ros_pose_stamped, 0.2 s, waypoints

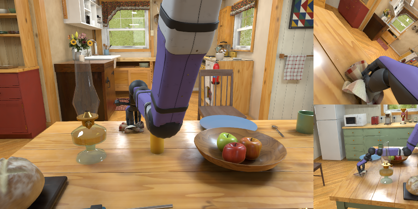R 552 -271 16, 1 0 -100, 89 -45 1, 0, tips 17 58 114, 27 62 123, 5 44 118, -12 51 120, -27 54 107. Base. Camera -237 324 390, 69 -67 -26, -70 -72 -1
pose: {position: {x: 0.5520, y: -0.2707, z: 0.0162}, orientation: {x: 0.852, y: 0.523, z: 0.002, w: 0.004}}
gripper: {position: 0.0000}
thumb: {thumb_x: 0.0169, thumb_y: 0.0585, thumb_z: 0.1136}
index: {index_x: 0.0268, index_y: 0.0617, index_z: 0.1226}
middle: {middle_x: 0.0050, middle_y: 0.0441, middle_z: 0.1178}
ring: {ring_x: -0.0122, ring_y: 0.0513, ring_z: 0.1197}
little: {little_x: -0.0274, little_y: 0.0541, little_z: 0.1070}
base: {forward: 0.0000, left: 0.0000, turn_left: 0.000}

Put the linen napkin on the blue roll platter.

pose: {position: {x: 0.5340, y: -0.2864, z: 0.0142}, orientation: {x: 0.852, y: 0.523, z: 0.000, w: 0.002}}
thumb: {thumb_x: 0.0203, thumb_y: 0.0741, thumb_z: 0.1016}
index: {index_x: 0.0201, index_y: 0.0397, index_z: 0.1150}
middle: {middle_x: 0.0044, middle_y: 0.0436, middle_z: 0.1175}
ring: {ring_x: -0.0123, ring_y: 0.0515, ring_z: 0.1197}
little: {little_x: -0.0273, little_y: 0.0540, little_z: 0.1072}
base: {forward: 0.0000, left: 0.0001, turn_left: 0.000}
